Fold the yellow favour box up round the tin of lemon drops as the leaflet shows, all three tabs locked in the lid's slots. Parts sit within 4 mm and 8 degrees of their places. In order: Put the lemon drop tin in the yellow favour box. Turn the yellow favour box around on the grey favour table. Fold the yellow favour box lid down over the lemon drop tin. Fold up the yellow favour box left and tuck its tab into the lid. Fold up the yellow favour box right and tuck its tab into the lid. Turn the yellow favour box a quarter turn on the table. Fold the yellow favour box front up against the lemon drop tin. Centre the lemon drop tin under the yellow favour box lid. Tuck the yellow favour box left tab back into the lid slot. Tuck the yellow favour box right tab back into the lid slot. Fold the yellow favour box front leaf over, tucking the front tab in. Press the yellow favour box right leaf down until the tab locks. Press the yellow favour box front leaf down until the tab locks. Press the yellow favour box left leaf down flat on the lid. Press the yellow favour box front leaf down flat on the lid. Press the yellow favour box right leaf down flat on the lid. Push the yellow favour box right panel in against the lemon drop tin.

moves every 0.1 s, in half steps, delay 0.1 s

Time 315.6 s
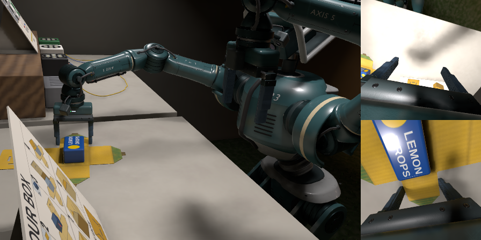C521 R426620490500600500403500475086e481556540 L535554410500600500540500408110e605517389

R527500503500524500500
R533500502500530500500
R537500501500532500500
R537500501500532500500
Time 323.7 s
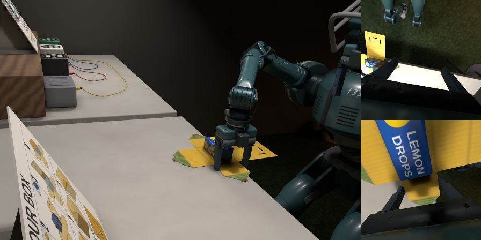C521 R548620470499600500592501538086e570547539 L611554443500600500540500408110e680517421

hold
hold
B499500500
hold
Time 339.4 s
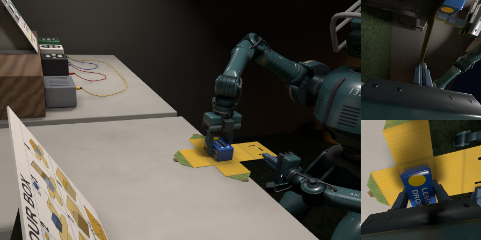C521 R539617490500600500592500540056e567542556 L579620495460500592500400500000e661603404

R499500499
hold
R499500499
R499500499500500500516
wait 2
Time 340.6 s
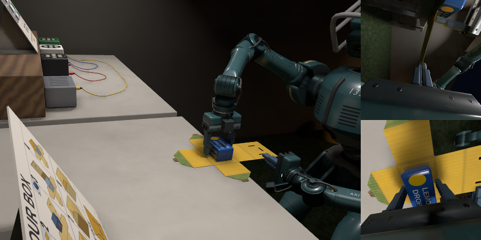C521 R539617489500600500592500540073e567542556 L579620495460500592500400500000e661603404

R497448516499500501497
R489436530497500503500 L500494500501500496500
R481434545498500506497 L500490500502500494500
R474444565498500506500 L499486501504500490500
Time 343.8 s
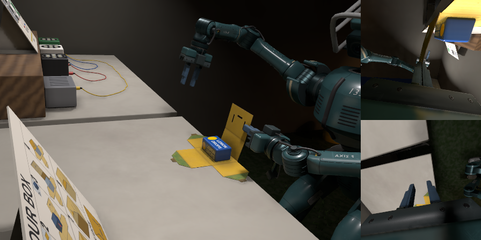C521 R512582557478597490589525538031e576540617 L556592485461500592408490461000e643572405

L477502490511500475500
L480504490509500478500
L483502493507500483500
L487502497505498488500
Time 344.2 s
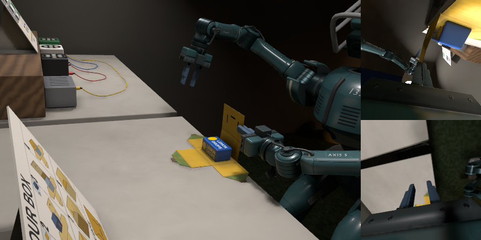C521 R512582557478597490589525538031e576540617 L552592483461500592408509461000e640571406

L493502499504498493500
L496502499
L497502500501500499500
hold
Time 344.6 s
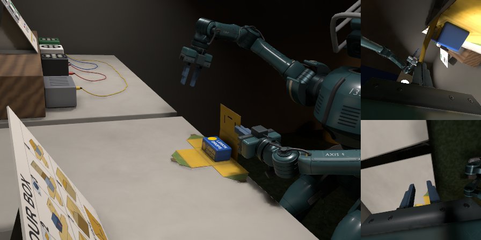C521 R512582557478597490589525538031e576540617 L550592482460500592409514460000e640571407

hold
L500502500501500499500
L500502500502500494500
L497502500504500490500
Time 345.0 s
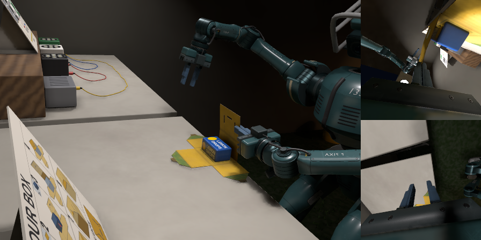C521 R512582557478597490589525538031e576540617 L550592482460500592409515461000e639571407

L496502499508500485500
L496502499509500481500
L493504499511500475500
L491504498511500472500
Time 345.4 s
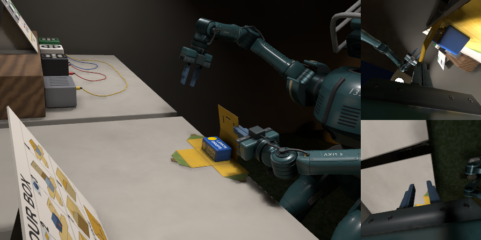C521 R512582557478597490589525538031e576540617 L549592482460500592413530462000e638570408

L491506498512500471500
L493506496512500471500
L493506496511500472500
L493506496511500472500
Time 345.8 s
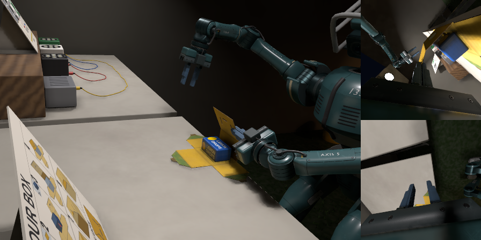C521 R512582557478597490589525538031e576540617 L547593481460500592420549465000e637569409

L494506498511500472500
L494508498512500471500
L494508498511500472500
L494508498511500472500
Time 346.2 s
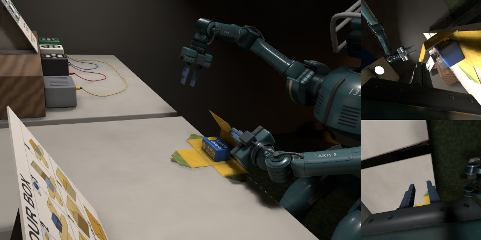C521 R512582557478597490589525538031e576540617 L546595481460500592432566470000e635568410

L496508499511500472500
L497508497512500471500e491490508
L497508497512500471500
L496508499511500472500
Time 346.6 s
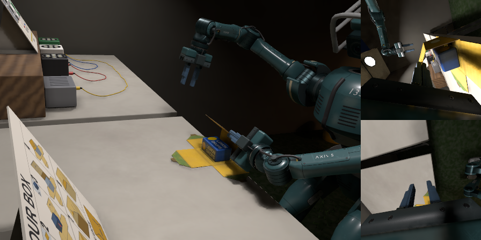C521 R512582557478597490589525538031e576540617 L545597480460500592449583477000e633567411

L497506500511502475500
L497506500510502477500
L497506500509500481500
L499504501506500487500
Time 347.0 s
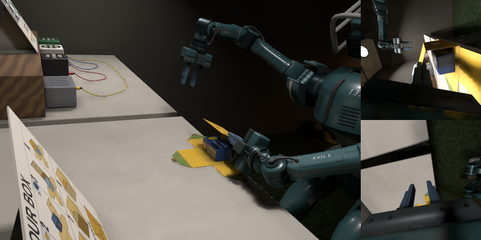C521 R512582557478597490589525538031e576540617 L544598480461500592463591484000e632567412

L500504500504500493500
hold
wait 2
L501502499500500497500
L501502499502500494500
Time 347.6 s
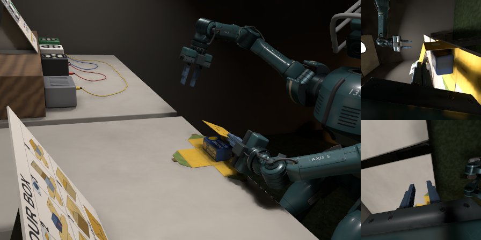C521 R512582557478597490589525538031e576540617 L544599480461500592466593485000e632567412

L500504500505500488500
L499506501506500484500
L499508501510500480500
L497510500511500475500
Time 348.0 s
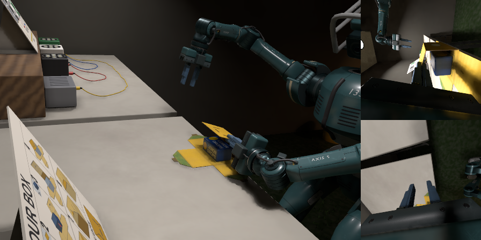C521 R512582557478597490589525538031e576540617 L544600480461500592473595488000e632567413

L499512499511500472500
L499510499511500475500
L500510500509500478500
L500508500507500483500
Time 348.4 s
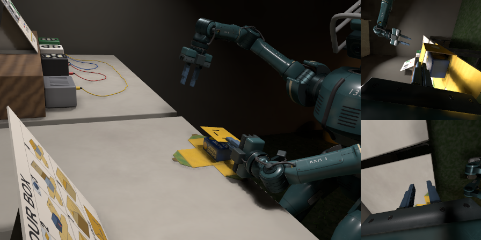C521 R512582557478597490589525538031e576540617 L544602480461500592492600497000e630567414

L499506499506500487500
L499506499504500493500
L500502500501500496500
hold
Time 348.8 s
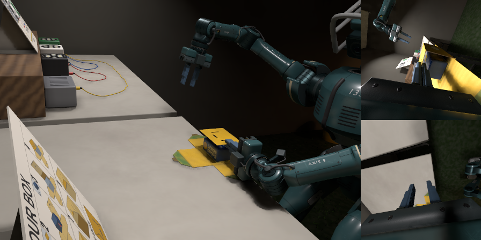C521 R512582557478597490589525538031e576540617 L543603480461500592500600500000e630567414

hold
hold
R501500499
R501504493497500500500
R503510479490500499500
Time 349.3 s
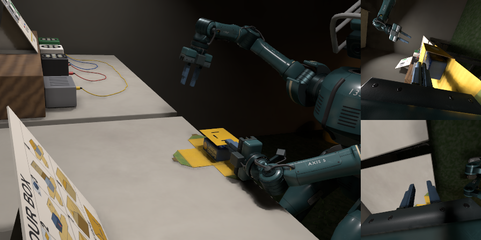C521 R513582557478597489589525538031e576540617 L544603480461500592501600500000e630567414

R505518464483498498500
R507524450476498497500
R513526437467500495500
R518526425461502492500
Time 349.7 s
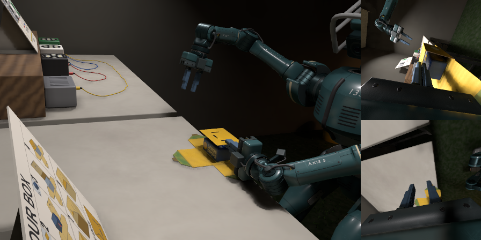C521 R514586549479595476589528535031e575542618 L544603480461500592501600500000e630567414

R523524416455504490500
R527518409448508486500
R531510407441510482500
R533498409436514478500
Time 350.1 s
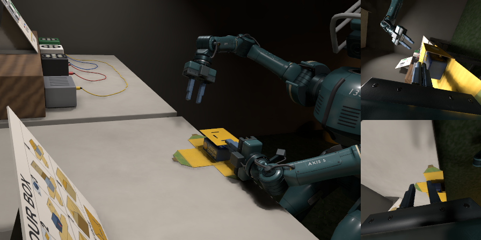C521 R519590531485583447593530522031e573549620 L544603480461500592501600500000e630567414

R533486414435520474500
R529474425433524470500
R523466438430528465500e501556523
R513458455431532460500
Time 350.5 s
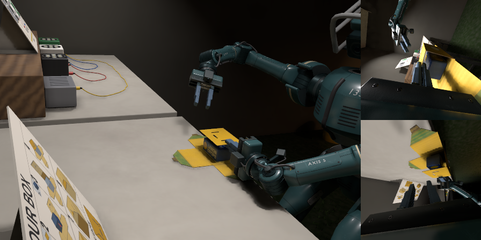C521 R525587514488554416599516496031e572558623 L544603480461500592501600500000e630567414

R501454474431536457500
R491452492434540454500
R481458512435542453500
R473466530440542453500
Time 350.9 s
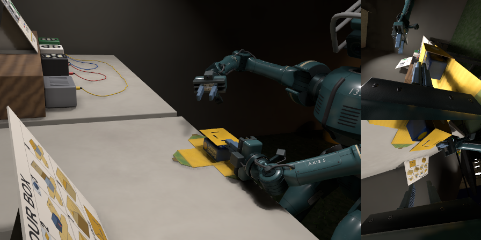C521 R525578510474515405593477471031e574567628 L544603480461500592501600500000e630567414

R467478546443544452500
R465488555448544454500e523534526
R464502564453544456500
R469508571458544460500
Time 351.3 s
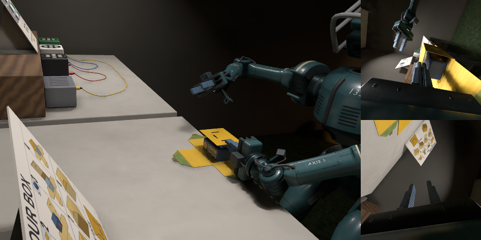C521 R518574520446493416566435463031e578576634 L544603480461500592501600500000e630567414

R472518574462542461500
R479524572467540465500e522516517
R484530569473538470500
R491532564479534473500
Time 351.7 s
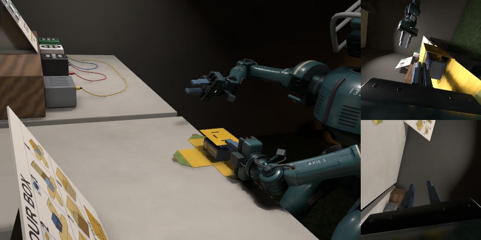C521 R513579536419492441532411468031e584579639 L544603480461500592501600500000e630567414

R494528558483528477500
R497524548485524481500
R498520538488520487500e509508505
R500514527492514491500
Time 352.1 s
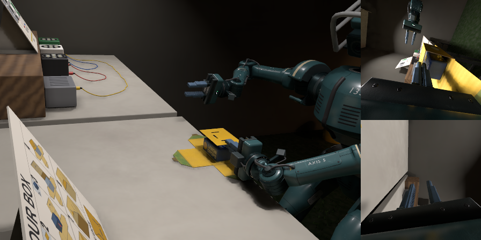C521 R512584547410498457514404475031e587580641 L544603480461500592501600500000e630567414

R500510516497508495500
hold
R500502500
hold
hold
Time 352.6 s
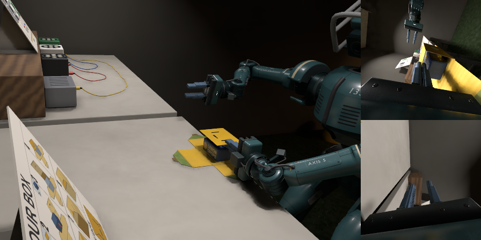C521 R512586549408500461510403476031e588580641 L544603480461500592501600500000e630567414

R504504498499500499500
R510508495499500499503 L497502500
R519516490497500497500
R529524483494500498497
R541536472491500498500e488536487
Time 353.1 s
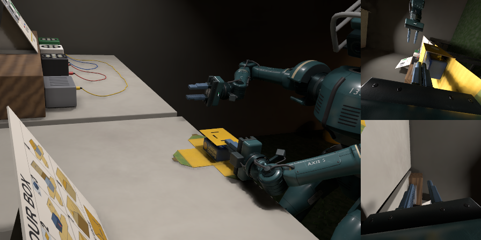C521 R514587548408500461509403477034e587581641 L543603480461500592501600500000e629567414

R549542466490500496497e488558481 L499502499
R549548466490500494500e491570476
R543548466488500495497e494570473
R542550462488500495500
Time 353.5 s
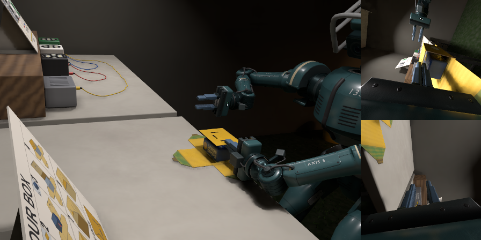C521 R525597541408501460506401485025e585594636 L543603479461500592501600500000e629567414

R539550459488500495500e496576462 L499502499
R537550455488500495500
R534554455488500495497e509582454 L497502500
R534554453490500496500
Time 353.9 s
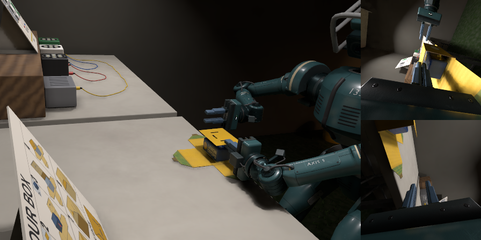C521 R532606533408501461503400492025e584606630 L543603479461500592501600500000e629567414

R531552453490500496500e520578451
R523544456493500496500e524570455
R515536462e528560463
R507524474
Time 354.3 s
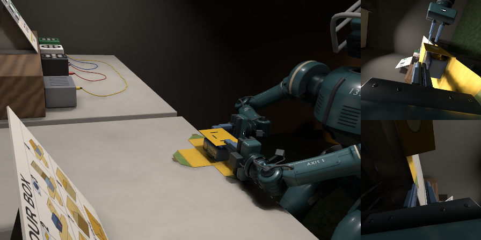C521 R538616524408500461500400499022e588622621 L543603479461500592501600500000e629567414

R505516486500500500503e518526486
hold
R501502499499500499497
hold
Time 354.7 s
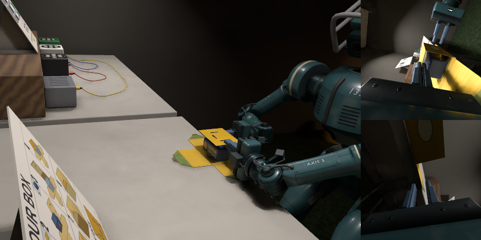C521 R539620520408500461500400499025e592628617 L543603479461500592501600500000e629567414

hold
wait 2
R497500500
R494500500500500500497e508508499
R493498499
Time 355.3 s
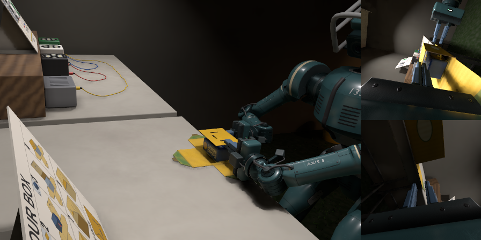C521 R539620520408501461499400500022e592628616 L543603479461500592501600500000e629567414

R491498498500500500497e512512495
R488498495
R486500495500500500497e509512492
R486496495
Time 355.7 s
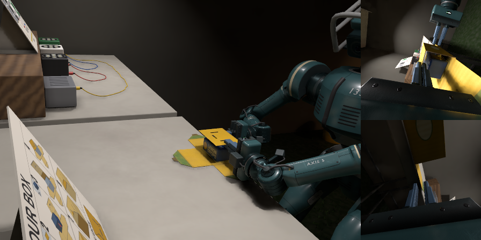C521 R537619519408501461499400500013e594630616 L543603479461500592501600500000e629567414

R487498497e509512492
R491498498
R496500499500500500497e514512496
R497496500503500503500e514512496
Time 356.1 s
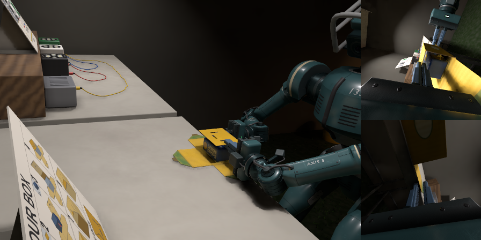C521 R535619519408501461499400500010e596633614 L543603479461500592501600500000e629567414

R499496501506500502497
R500494500510500504500e505506497
R500492500515500508504e507506495
R501490499519500509500e505508494
